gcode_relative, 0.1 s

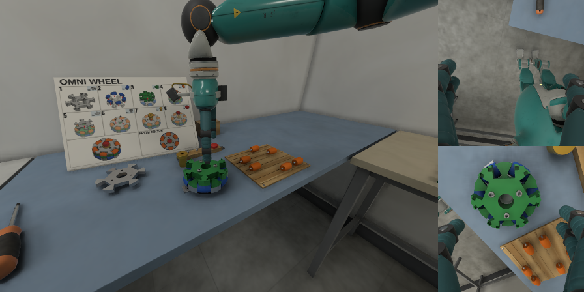R 451 -253 118, -1 -2 -100, 78 -63 0, 117, tips 0 -68 146, 12 66 147, -12 66 148. L 361 240 452, 0 0 -100, 0 -100 0, 126, tips 0 75 145, 12 -74 147, -12 -74 147. Base. Head -40 26. Camera 179 -59 270, 69 -58 -43, -64 -77 0

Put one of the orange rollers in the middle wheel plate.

T1 G91 G1 X-1.1 Y-23.5 Z0.3 A0.2 B-0.2 C4.8 S101.8
T1 M100 (thumb) 0.0 2.4 0.2
T1 M100 (index) 0.0 -3.9 0.2
T1 M100 (middle) 0.0 -3.5 -0.3
